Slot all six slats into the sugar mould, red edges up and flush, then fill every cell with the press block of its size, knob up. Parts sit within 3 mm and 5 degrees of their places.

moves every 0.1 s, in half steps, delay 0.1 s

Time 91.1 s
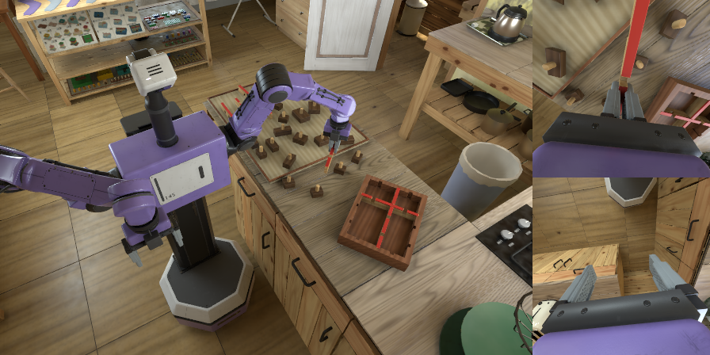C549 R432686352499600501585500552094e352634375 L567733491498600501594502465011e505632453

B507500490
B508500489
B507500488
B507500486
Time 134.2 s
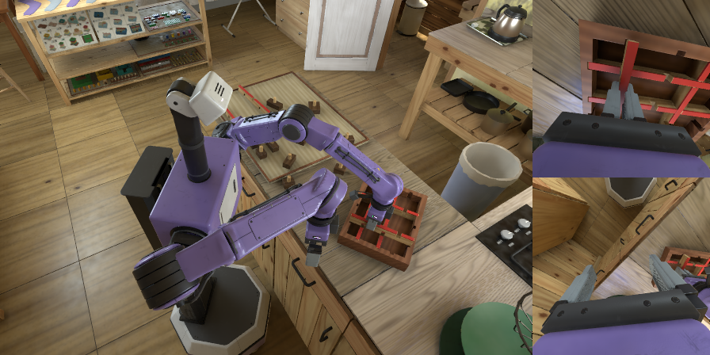C549 R527686354499600500518500598094e456634311 L589749410499600497547503588011e522658442

L500500500
L500502500
hold
L502504499
L502504499
L500504500
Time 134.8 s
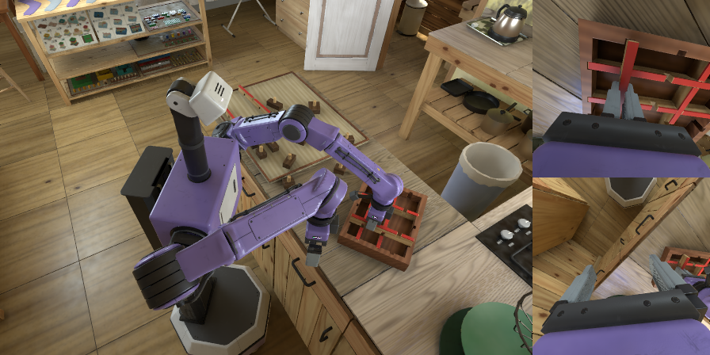C549 R527686354499600500518500598094e456634311 L589749410499600497547503588011e522658442

L500504500
hold
hold
hold
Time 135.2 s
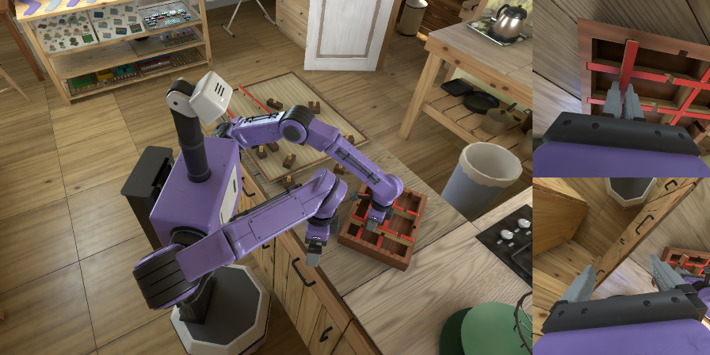C549 R527686354499600500518500598094e456634311 L589750410499600497547503588011e522659441

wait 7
L498500501
hold
L498502501
hold
hold
L499502498
hold
L500504500
hold
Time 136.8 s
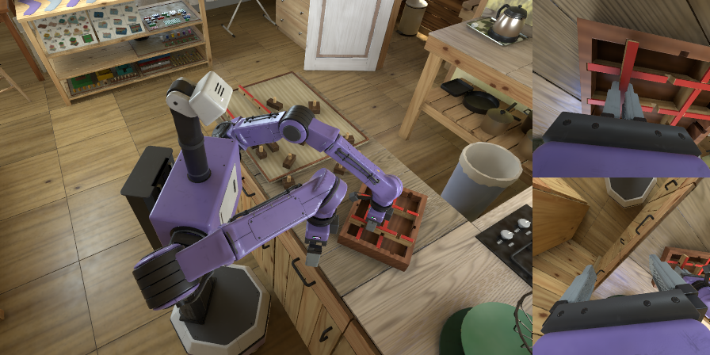C549 R527686354499600500518500598094e456634311 L589750410499600497547503588011e522659441

L498502501
hold
hold
hold
hold
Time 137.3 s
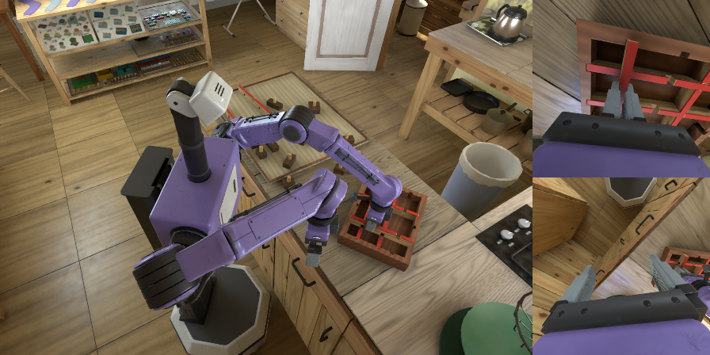C549 R527686354499600500518500598094e456634311 L589751410499600497547503588011e522659441

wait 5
L500500500
L500502500
hold
L500504500
hold
L500504500
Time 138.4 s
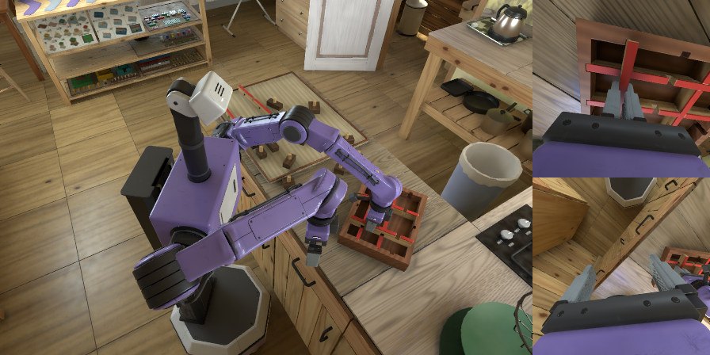C549 R527686354499600500518500598094e456634311 L589751410499600497547503588011e522659441

hold
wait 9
L500500500
L500502500
L500504500
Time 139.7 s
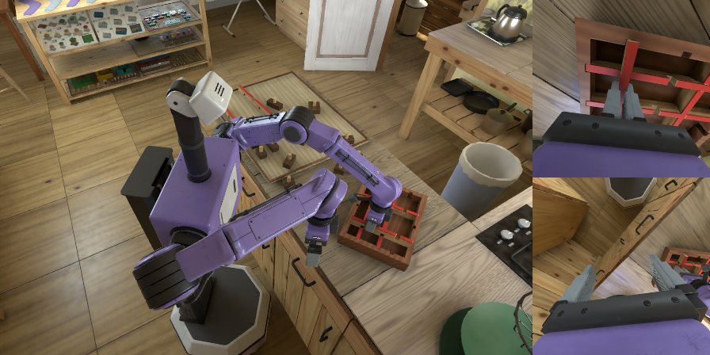C549 R527686354499600500518500598094e456634311 L589752410499600497547503588011e523659441

L498506501
L498508501
L498508501
L500506500
